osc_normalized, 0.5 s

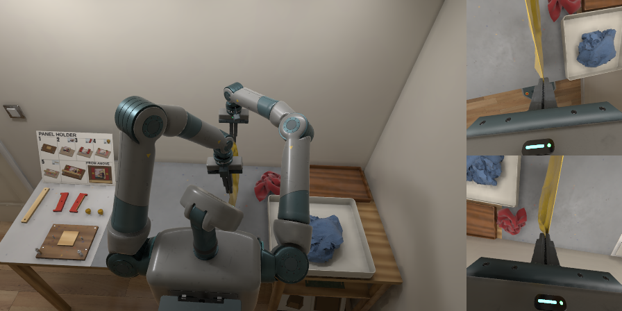R 706 -48 403, 0 0 -100, -3 100 0, 2. L 413 -47 399, 0 -12 -99, -2 -99 12, 2. Base. Camera -355 -85 1349, 71 2 -70, 5 -100 2

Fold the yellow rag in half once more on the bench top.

[0.002, 0.003, -0.002, 0.000, 0.000, 0.000, 1.00, -0.008, 0.002, 0.005, 0.006, 0.004, 0.010, 1.00, 0.000, 0.000, 0.000]
